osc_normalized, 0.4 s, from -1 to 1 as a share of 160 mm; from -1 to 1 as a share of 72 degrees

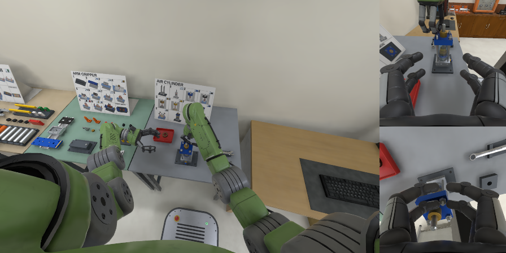R 499 53 148, 0 0 -100, -26 -96 0, 10, tips 19 -13 131, 18 13 131, -18 14 131, -18 -14 131. L 461 259 160, 0 -97 -26, -100 0 0, 72, tips 18 44 147, 18 -44 147, -18 -43 147, -18 44 146. Base. Camera 106 13 843, 58 8 -81, 14 -99 0

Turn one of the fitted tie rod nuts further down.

[-0.002, -0.001, 0.002, 0.000, 0.000, 0.000, 1.00, 0.000, 0.021, 0.000, 0.000, -0.031, 0.001, 0.000, 0.003, 0.001, 0.000, -0.011, -0.005, 0.000, 0.000, 0.000, 0.000, 0.000, 0.000, -0.14, 0.000, 0.000, 0.000, 0.000, 0.000, 0.000, 0.000, 0.000, 0.000, 0.000, 0.000, 0.000, 0.000, 0.000, 0.000]
